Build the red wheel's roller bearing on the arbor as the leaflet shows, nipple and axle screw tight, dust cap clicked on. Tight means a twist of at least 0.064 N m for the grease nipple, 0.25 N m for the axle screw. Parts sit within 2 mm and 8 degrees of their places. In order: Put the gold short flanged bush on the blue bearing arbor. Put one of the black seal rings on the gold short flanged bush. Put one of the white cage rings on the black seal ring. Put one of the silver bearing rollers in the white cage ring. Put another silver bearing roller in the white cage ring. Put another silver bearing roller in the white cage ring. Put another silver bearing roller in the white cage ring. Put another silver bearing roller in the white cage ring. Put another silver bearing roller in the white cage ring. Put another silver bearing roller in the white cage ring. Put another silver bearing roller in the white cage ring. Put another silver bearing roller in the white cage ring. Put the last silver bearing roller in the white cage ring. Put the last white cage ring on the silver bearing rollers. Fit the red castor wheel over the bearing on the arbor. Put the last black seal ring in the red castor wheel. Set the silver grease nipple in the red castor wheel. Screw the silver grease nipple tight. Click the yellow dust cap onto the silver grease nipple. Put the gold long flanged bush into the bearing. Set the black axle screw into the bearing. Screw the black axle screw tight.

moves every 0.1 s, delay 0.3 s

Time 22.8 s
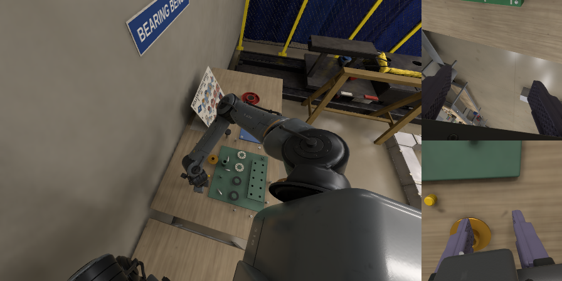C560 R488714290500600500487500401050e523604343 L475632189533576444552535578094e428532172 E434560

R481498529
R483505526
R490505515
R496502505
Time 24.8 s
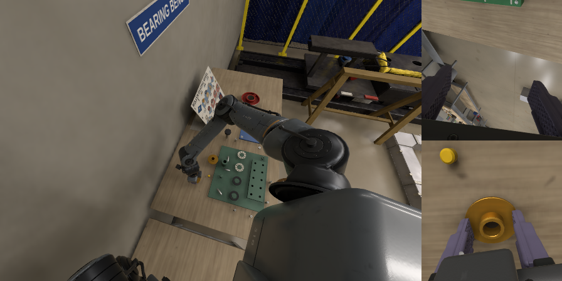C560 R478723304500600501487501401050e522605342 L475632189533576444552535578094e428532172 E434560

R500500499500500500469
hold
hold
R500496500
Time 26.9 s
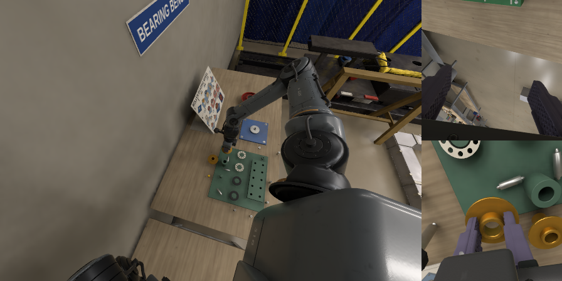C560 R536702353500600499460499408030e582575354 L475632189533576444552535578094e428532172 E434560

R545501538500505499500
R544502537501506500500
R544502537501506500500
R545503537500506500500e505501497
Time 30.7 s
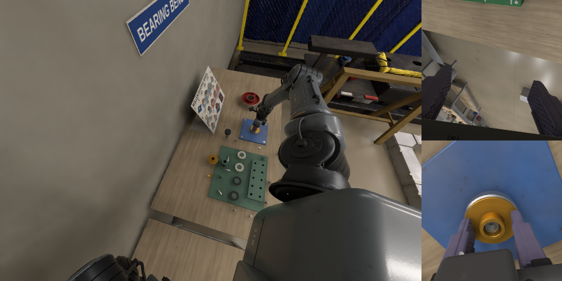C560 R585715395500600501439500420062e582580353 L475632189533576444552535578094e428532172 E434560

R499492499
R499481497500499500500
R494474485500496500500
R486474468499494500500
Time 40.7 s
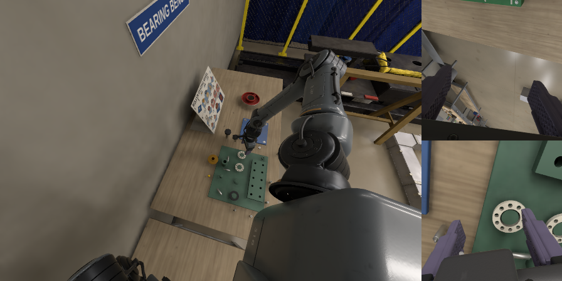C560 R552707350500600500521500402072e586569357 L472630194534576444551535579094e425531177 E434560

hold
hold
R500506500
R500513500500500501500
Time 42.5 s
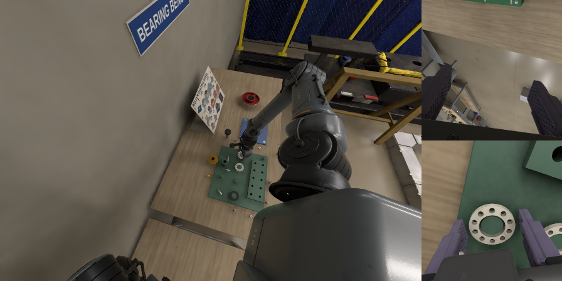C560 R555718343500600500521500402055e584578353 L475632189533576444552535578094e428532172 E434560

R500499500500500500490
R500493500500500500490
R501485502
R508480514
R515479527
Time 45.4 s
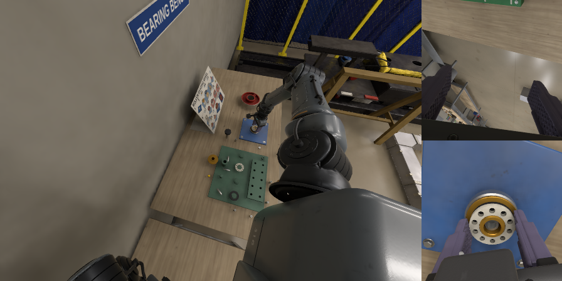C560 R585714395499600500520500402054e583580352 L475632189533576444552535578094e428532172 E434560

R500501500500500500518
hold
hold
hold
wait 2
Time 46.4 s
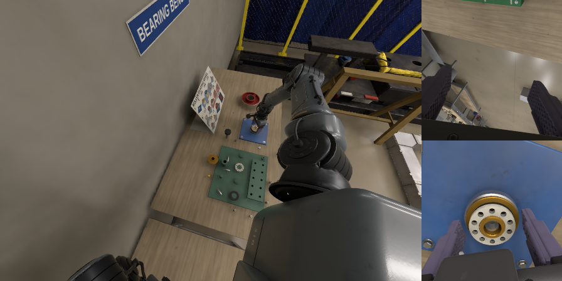C560 R585712395499600500520500402072e584579352 L475632189533576444552535578094e428532172 E434560

R458486475
R455492472
R455497472
R454502471499499499500
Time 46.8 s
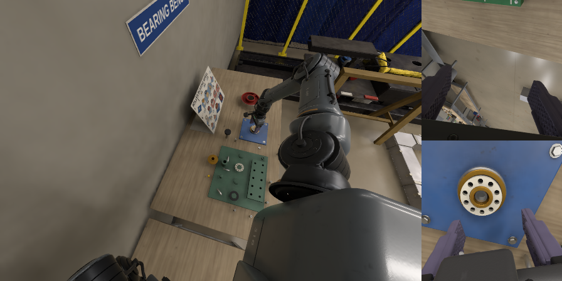C560 R574705388499600501520501402072e589570351 L475632189533576444552535578094e428532172 E434560

R458507475
R468511481
R481511488
R492506494
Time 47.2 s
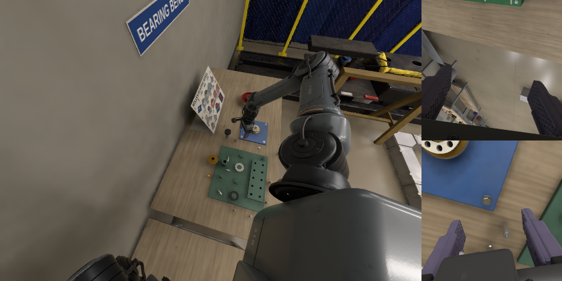C560 R553706376500600500522500402072e587572352 L475632189533576444552535578094e428532172 E434560

hold
hold
hold
R500505500500500501460
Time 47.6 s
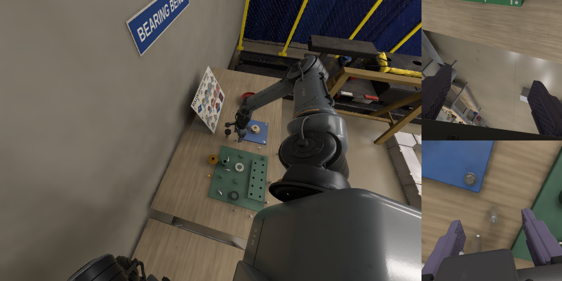C560 R546707379500600500522500402072e580573359 L472630194534576444551535579094e425531177 E434560

R501510499500500501460
R501513498500500500460
R500514500
R500514500500500500468
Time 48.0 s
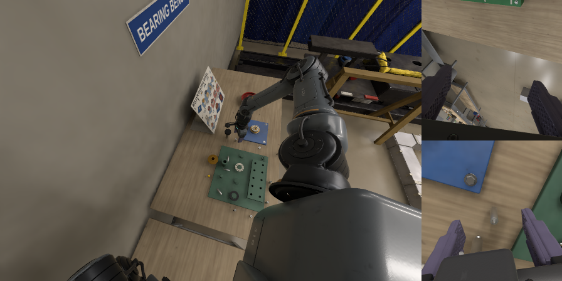C560 R550710373500600500521500402072e583576353 L475632189533576444552535578094e428532172 E434560

R500511500e491505502
R500506500
hold
hold
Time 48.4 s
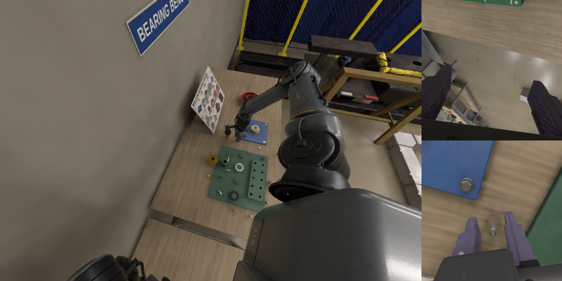C560 R550716373500600499521499402032e579580354 L475632189533576444552535578094e428532172 E434560

hold
hold
hold
R500500500500500500475
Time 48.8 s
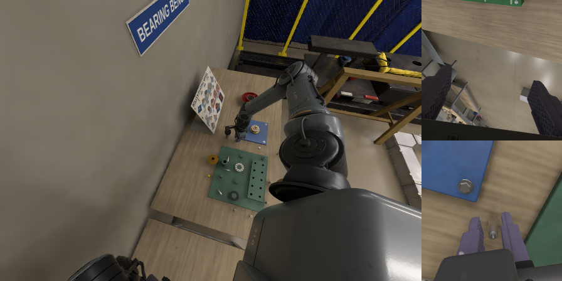C560 R550717373500600500521500402025e579580354 L475632189533576444552535578094e428532172 E434560

hold
hold
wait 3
R500496500
R500488500
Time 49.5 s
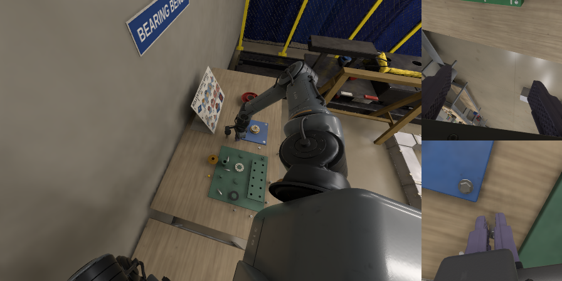C560 R550717373500600500521500402011e579580354 L475632189533576444552535578094e428532172 E434560

R507480506501502500500
R519475514500506500500
R532476522499508500500
R539480527500509500500
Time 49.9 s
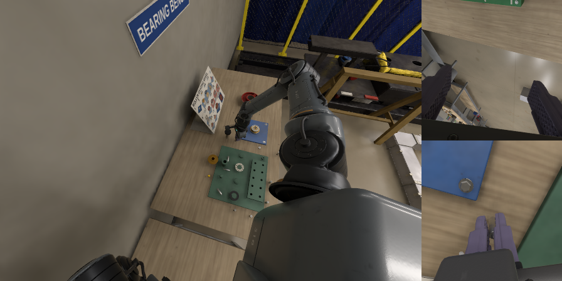C560 R547710380500600500521501402011e578575359 L472630194534576444551535579094e425531177 E434560

R542484530500509500500
R543488531500509500500
R544491531500509500500
R544494531500509500500
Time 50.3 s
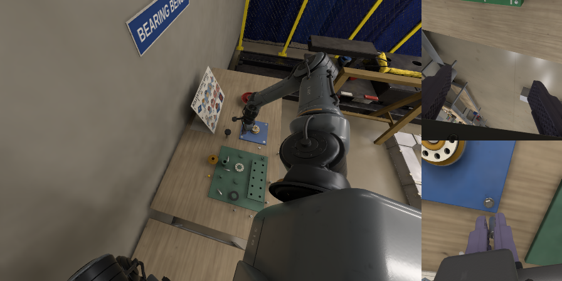C560 R565703383500600500509500400011e590570351 L475632189533576444552535578094e428532172 E434560

R538501527500509500500
R527510519501507500500
R515512510501504499500
R506507504
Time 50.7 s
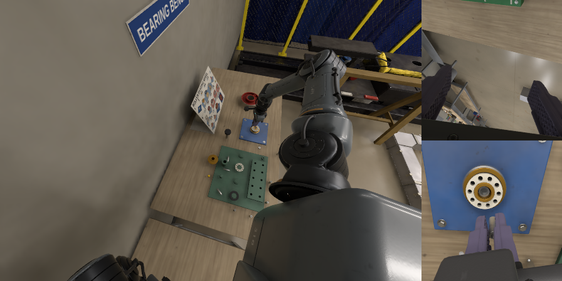C560 R586700398499600499493499400011e590570351 L475632189533576444552535578094e428532172 E434560

R501501502500501500500
hold
hold
R499502498
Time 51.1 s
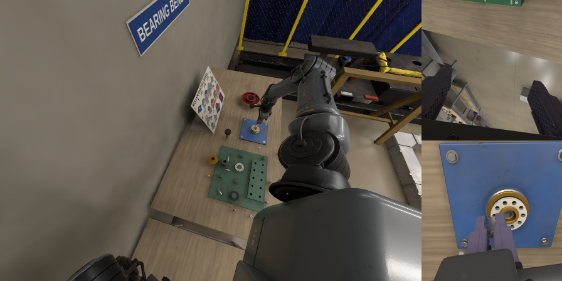C560 R586702407500600500490500401011e584572357 L472630194534576444551535579094e425531177 E434560

R498504497499500500500
R499505497
R500505499
R500505500
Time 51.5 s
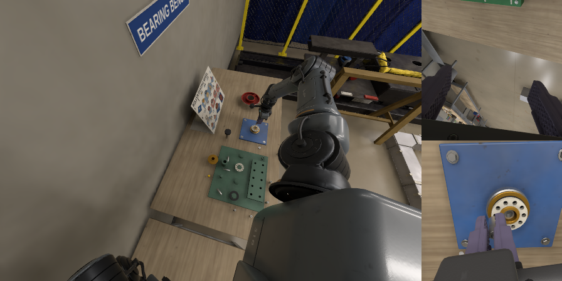C560 R589704400500600499489499401011e587574352 L475632189533576444552535578094e428532172 E434560

R499505500
hold
hold
R500500500500500499515
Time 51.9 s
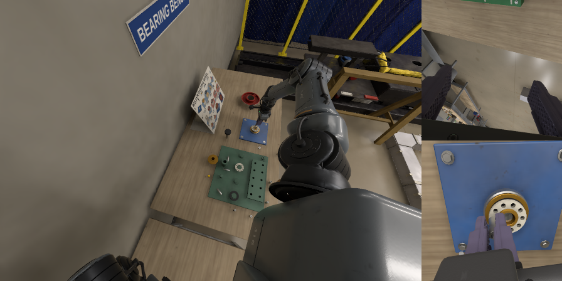C560 R589707400500600499489499401011e586576352 L475632189533576444552535578094e428532172 E434560

hold
hold
hold
R500498500
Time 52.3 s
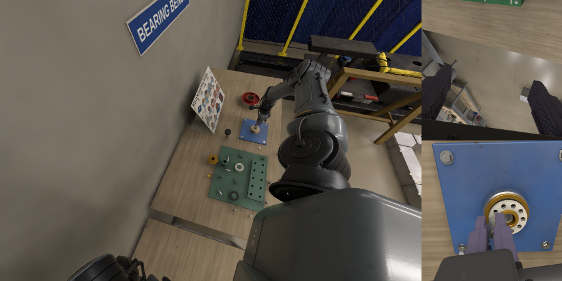C560 R589707400501600499489499401017e585576352 L475632189533576444552535578094e428532172 E434560

R499486499500500501500
R497475495501500503500
R486477479502502508500
R472486460503503513500e532471484
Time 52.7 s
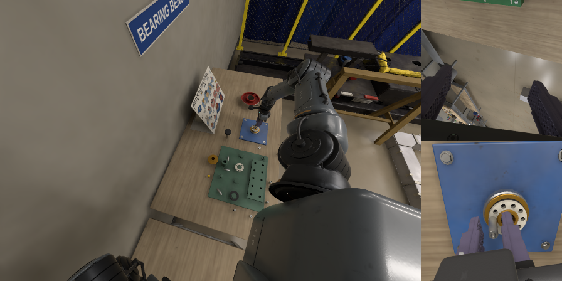C560 R589704400500600499489499401026e587574352 L475632189533576444552535578094e428532172 E434560

R464495451503503514500e529478483
R463500450503503513500e520487487
R463502450503503513500e513492491
R464503450503502512500e507497495
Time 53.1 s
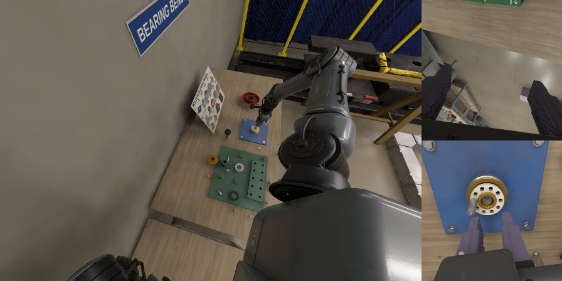C560 R579697385485599504485501401026e600562345 L475632189533576444552535578094e428532172 E434560

R465505451502502512500
R465506451502502512500e490506507
R465507451502502512500e478511514
R464508450502502512500e475521515
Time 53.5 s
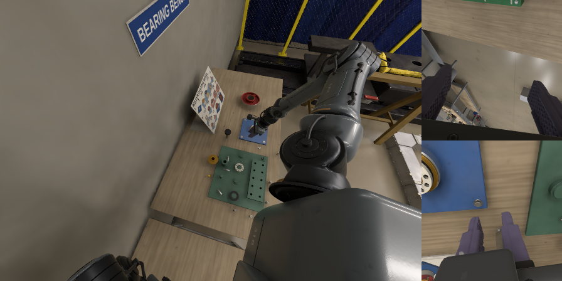C560 R559701368467594509481503402026e600563348 L472634193533576444552535578094e424534177 E434560

R464509451502502512500e475532515
R465509451502502513500
R466511451502503513500
R466512453502503513500
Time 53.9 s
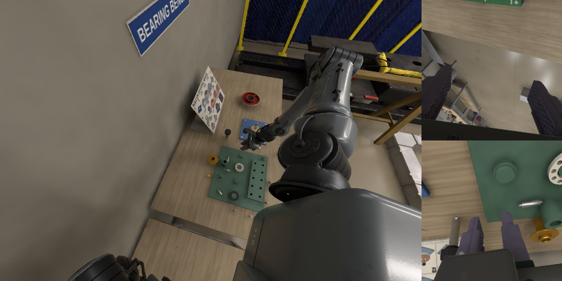C560 R543704346451586513478502402026e590572354 L472634193533576444552535578094e424535177 E434560

R470514461502502513500e481558492
R478514470502502512500e489551486
R490509483
R496503496501500502500
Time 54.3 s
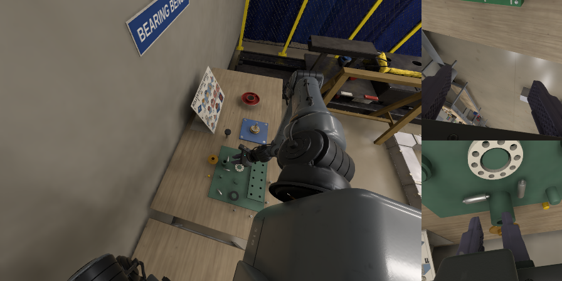C560 R534707323438577517474500403026e582593350 L475632189533576444552535578094e428532172 E434560

R499500503501500501500
hold
hold
R500507499500500500494
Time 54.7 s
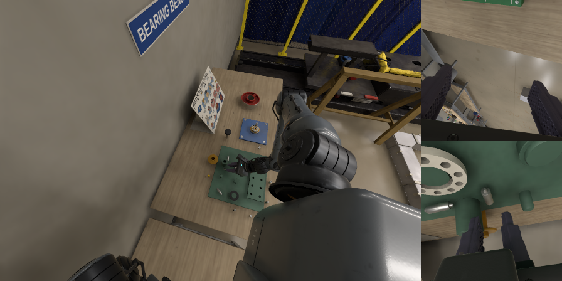C560 R527711324432571520471500404026e578602352 L470633195532576444553535577094e422534180 E434560

R500513498
R500516498
R500515500
R500512500
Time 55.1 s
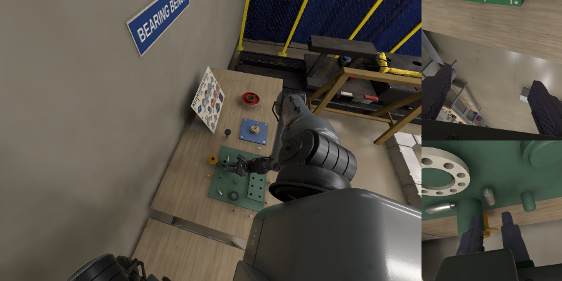C560 R526714322432571519473500404026e577606350 L472634194533576444552535578094e424535177 E434560

R500509499
R500505500
hold
hold
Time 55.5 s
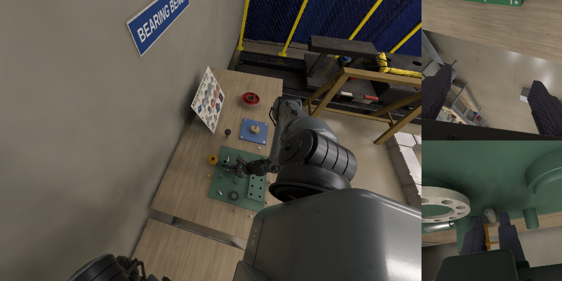C560 R526721322432571519473500404020e575610349 L472634193533576444552535578094e424534177 E434560

hold
R500500500500500500480
hold
hold
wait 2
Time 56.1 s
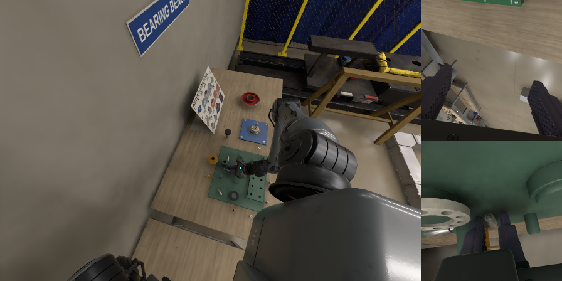C560 R526721322432571519473500404020e575610349 L472634193533576444552535578094e424534177 E434560

hold
R500499500
R500492500
R500482500
R501469501500499499500
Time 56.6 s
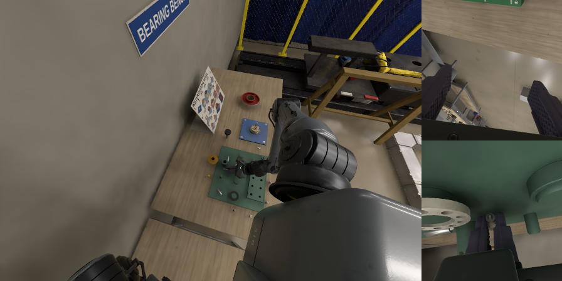C560 R526721322432571519473500404010e575610349 L472634193533576444552535578094e424534177 E434560

R502462504500499496500
R511468519501498486500
R520477534502497477500
R526483544502496474500
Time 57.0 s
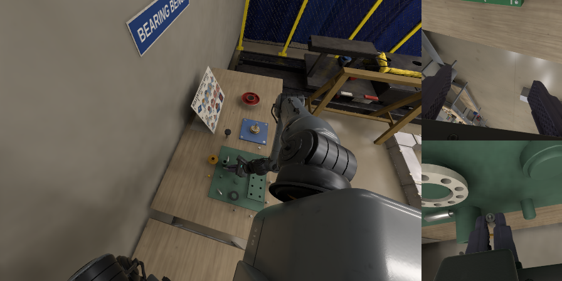C560 R527710323434572520472501404010e580598353 L470633195533576444553535577094e422534179 E434560

R530487546501495474500
R532490549500495474500
R533492553500495474500
R534493555500496473500
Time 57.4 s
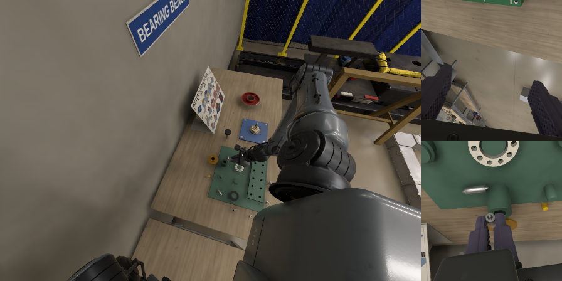C560 R535701337459589519480511403010e589570354 L472634193533576444552535578094e424535177 E434560

R534493555500496473500
R533494555499496474500
R533495555499496474500
R533497555498496473500
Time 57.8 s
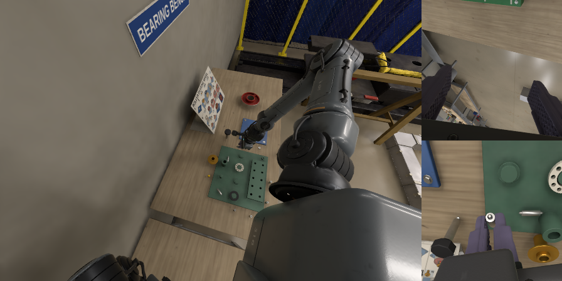C560 R552697362499599517495517402010e591563353 L472634193533576444552535578094e424534177 E434560

R533498555497496472500
R531499551497496473500
R529501547497496474500
R524506540496496476500
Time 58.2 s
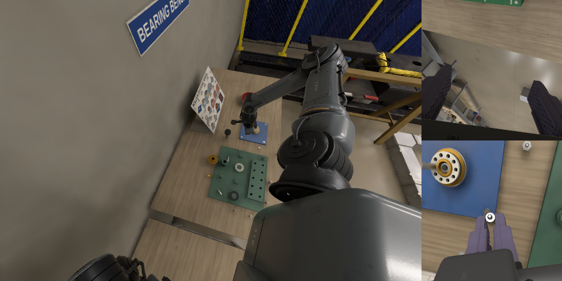C560 R565696383531594515506514401010e583573357 L472634193533576444552535578094e424534177 E434560

R517513529496497479500e451546500
R510519517498498484500
R503524507499499492500
R501523501
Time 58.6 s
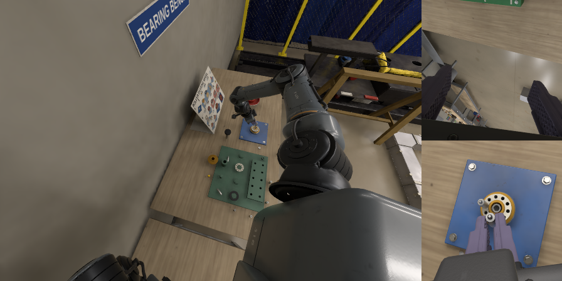C560 R577697402562578512515503401010e565592359 L472634194533576444552535578094e424535177 E434560

R500514500
R500504501
hold
hold
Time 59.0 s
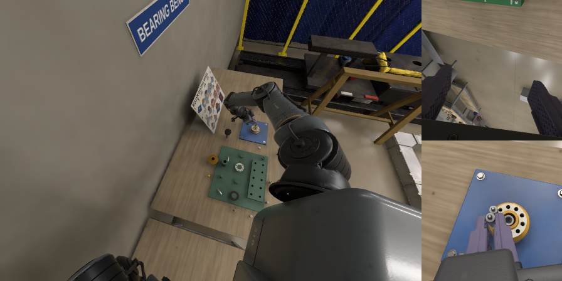C560 R577702406570571512517500401010e554599357 L472630194534576444551535579094e425531177 E434560

R501502499
R502504498500500499500
R502504499
R501504500
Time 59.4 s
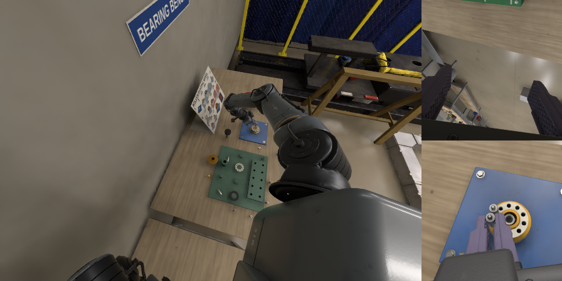C560 R582704401570571512517500401010e558600351 L475632189533576444552535578094e428532172 E434560

R500505500
R500505499
hold
hold
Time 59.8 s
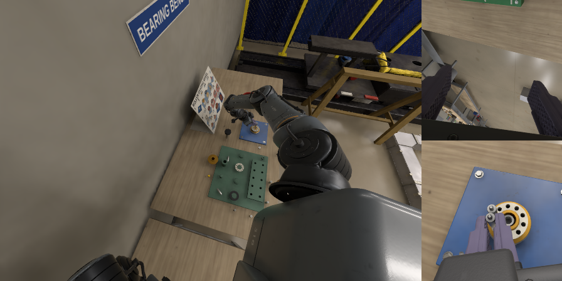C560 R578704406570570512517500401010e553601356 L472630194534576444551535579094e425531177 E434560

R500500501500500500515
hold
hold
hold
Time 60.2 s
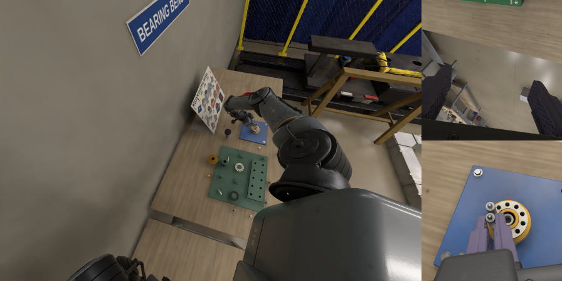C560 R582707400570570512517500401010e556603350 L475632189533576444552535578094e428532172 E434560

hold
hold
R500498500
R500487500
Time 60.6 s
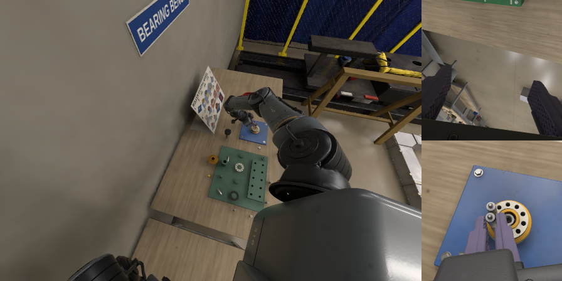C560 R582707400570570512517500401025e556603350 L475632189533576444552535578094e428532172 E434560

R502476497
R512473485
R522476470500499500500
R529486460
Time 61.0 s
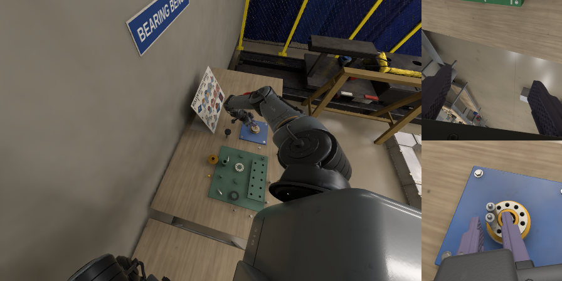C560 R578702406570570512517500401025e557596358 L472630194534576444551535579094e425531177 E434560

R533496455499499500500
R534503453
R534506452500500500500
R533510453500499500500
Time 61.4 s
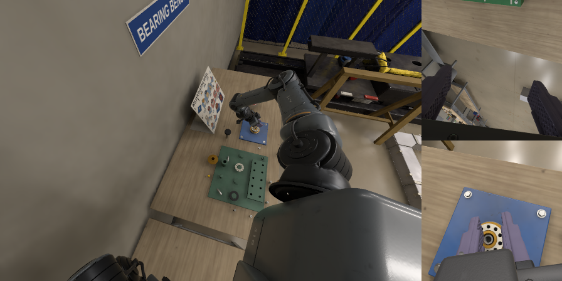C560 R592695387570570513518500402025e577584354 L475632189534576444552535578094e428532172 E434560

R533512454
R532515455
R531517457500499501500
R525520464
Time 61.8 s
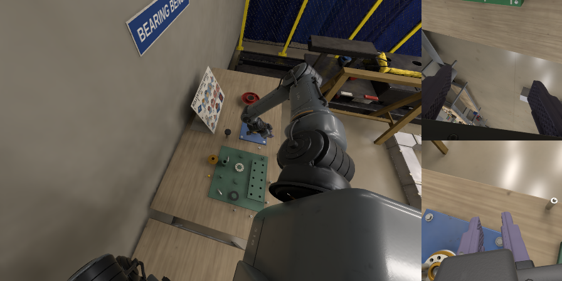C560 R608699363570570515520500402025e584580352 L475632189533576444552535578094e428532172 E434560

R518521474
R509514486
hold
hold
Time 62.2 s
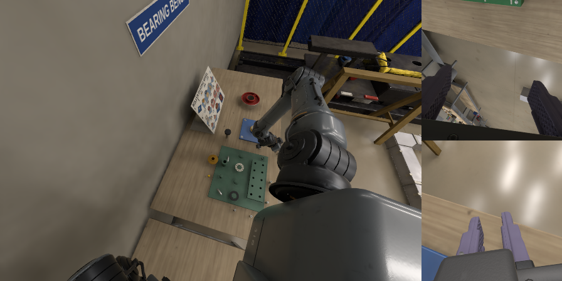C560 R620707348569571515521501402025e584585351 L475632189533576444552535578094e428532172 E434560

hold
R500506500499500500500
R500512501
R500512500
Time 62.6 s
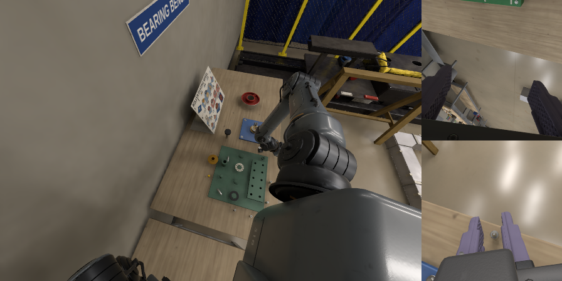C560 R620708346569571515521500402025e584586351 L475632189533576444552535578094e428532172 E434560

R500508500
R500504500
hold
hold
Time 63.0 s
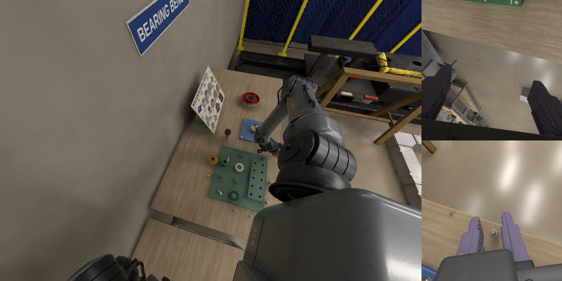C560 R621713347569571515521500402025e583590350 L475632189533576444552535578094e428532172 E434560

R500500501500499500475
hold
R500500500500500500500
hold
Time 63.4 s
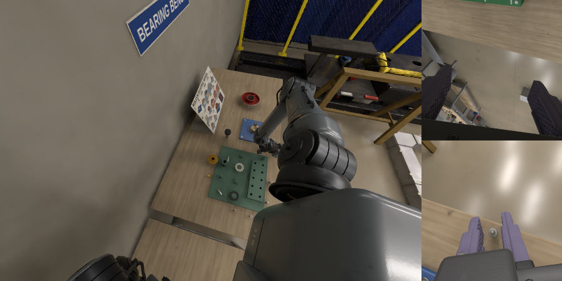C560 R620713347569571515522500402025e583591350 L475632189533576444552535578094e428532172 E434560

hold
hold
R500498500
R499491500
R497483503500499500500
